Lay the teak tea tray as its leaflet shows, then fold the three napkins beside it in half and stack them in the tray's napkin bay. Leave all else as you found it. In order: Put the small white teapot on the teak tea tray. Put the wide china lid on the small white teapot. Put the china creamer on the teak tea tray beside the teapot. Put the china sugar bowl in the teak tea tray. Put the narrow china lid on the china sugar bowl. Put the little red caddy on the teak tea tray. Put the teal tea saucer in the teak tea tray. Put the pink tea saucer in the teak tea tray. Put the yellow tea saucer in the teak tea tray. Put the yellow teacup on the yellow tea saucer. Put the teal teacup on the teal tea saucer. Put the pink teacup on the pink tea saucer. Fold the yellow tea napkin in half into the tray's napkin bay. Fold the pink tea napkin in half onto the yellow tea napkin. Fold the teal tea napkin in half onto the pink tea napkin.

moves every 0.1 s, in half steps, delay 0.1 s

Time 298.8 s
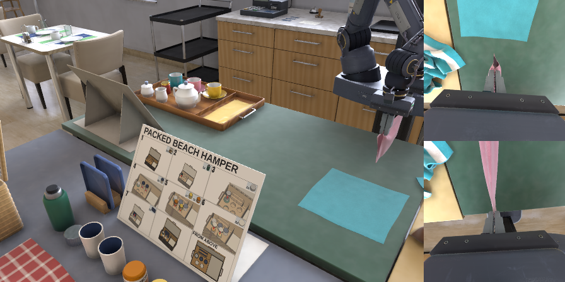C531 R670643531499600500423500564002e645528580 L637643491500600500423500564002e696538514

B500481500
B500473500
B501465500
B501457500
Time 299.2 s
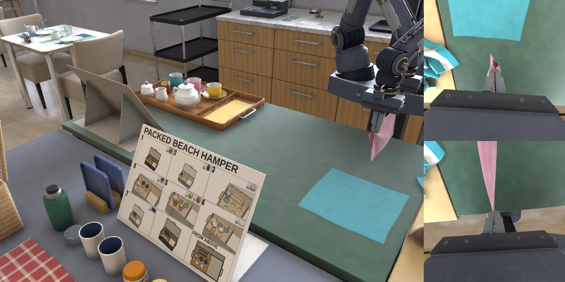C531 R662643537499600500423500564002e637528586 L629643498500600500423500564002e687538521

B501451500
B500446499
B500439499
B501435500
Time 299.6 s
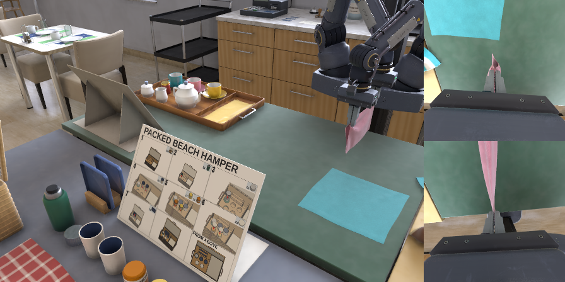C531 R642643553499600500423500564002e620528600 L608643513500600500424500564002e670538534

B501430500
B501429500
B501426499
B501426499
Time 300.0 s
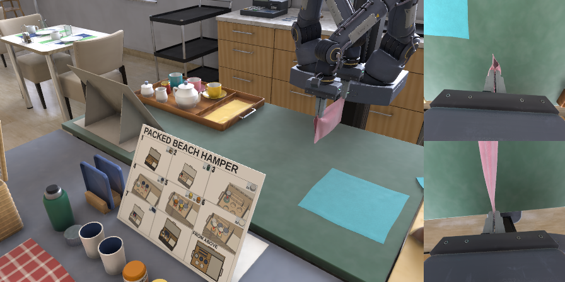C531 R618643571500600499423500564002e597528618 L585643532500600500424500565002e647538552

L500498500 B501423499
B501425500
B501429500
B501430500
